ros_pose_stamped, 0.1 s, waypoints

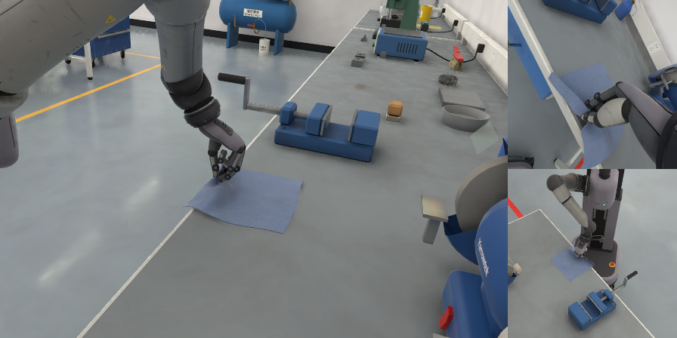R 454 -59 825, -12 5 -99, 88 -45 -13, 0, tips 12 32 105, 21 41 105, 4 40 106, -8 36 47. Camera 161 -702 1197, 44 78 -45, 89 -45 8
pose: {position: {x: 0.4539, y: -0.0590, z: 0.8255}, orientation: {x: -0.852, y: -0.520, z: 0.037, w: 0.053}}
gripper: {position: 0.0000}
thumb: {thumb_x: 0.0116, thumb_y: 0.0315, thumb_z: 0.1051}
index: {index_x: 0.0210, index_y: 0.0410, index_z: 0.1051}
middle: {middle_x: 0.0037, middle_y: 0.0405, middle_z: 0.1060}
ring: {ring_x: -0.0085, ring_y: 0.0364, ring_z: 0.0467}

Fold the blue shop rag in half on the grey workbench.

pose: {position: {x: 0.4620, y: -0.0654, z: 0.8275}, orientation: {x: -0.832, y: -0.539, z: 0.073, w: 0.111}}
thumb: {thumb_x: 0.0135, thumb_y: 0.0455, thumb_z: 0.1004}
index: {index_x: 0.0189, index_y: 0.0357, index_z: 0.1033}
middle: {middle_x: 0.0042, middle_y: 0.0346, middle_z: 0.1027}
ring: {ring_x: -0.0084, ring_y: 0.0357, ring_z: 0.0472}
